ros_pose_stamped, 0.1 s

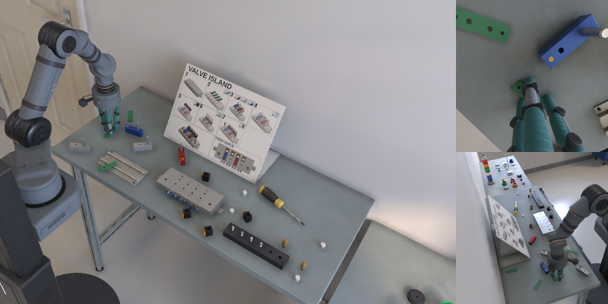R 487 133 874, 0 0 -100, 22 -98 0, 31. Base. Camera -436 -911 2087, 63 35 -69, 55 -83 7
pose: {position: {x: 0.4874, y: 0.1328, z: 0.8738}, orientation: {x: 0.994, y: 0.111, z: -0.003, w: 0.001}}
gripper: {position: 0.0309}
base: {forward: 0.0000, left: 0.0000, turn_left: 0.000}

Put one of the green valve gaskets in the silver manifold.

pose: {position: {x: 0.4846, y: 0.1337, z: 0.8711}, orientation: {x: 0.994, y: 0.111, z: -0.008, w: 0.000}}
gripper: {position: 0.0259}
base: {forward: 0.0000, left: 0.0001, turn_left: 0.000}
